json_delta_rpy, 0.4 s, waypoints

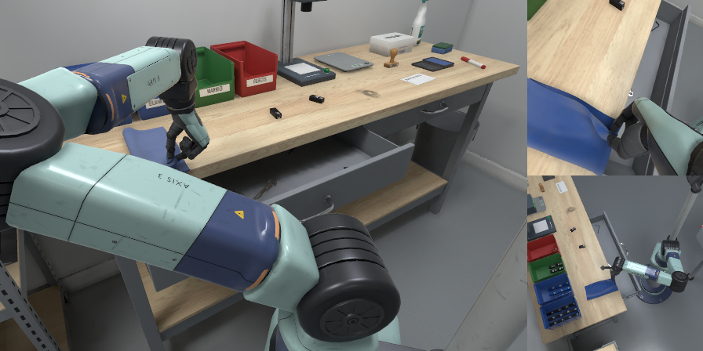R 392 -306 192, 54 19 -82, -66 -51 -55, 0, tips 15 38 123, 16 56 124, 7 45 64, -10 42 57, -22 42 52. Camera 52 280 596, 18 -80 -58, -97 -22 0

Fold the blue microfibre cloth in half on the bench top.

{"arm": {"position": {"x": 0.0, "y": 0.1, "z": -0.1}, "grip": 0.18, "thumb": {"thumb_x": 0.6, "thumb_y": -14.3, "thumb_z": 1.2}, "index": {"index_x": -1.0, "index_y": 13.0, "index_z": 2.0}, "middle": {"middle_x": 0.0, "middle_y": -2.1, "middle_z": 6.8}, "ring": {"ring_x": 0.1, "ring_y": -1.9, "ring_z": 9.6}, "little": {"little_x": 0.7, "little_y": -1.8, "little_z": 6.3}}}
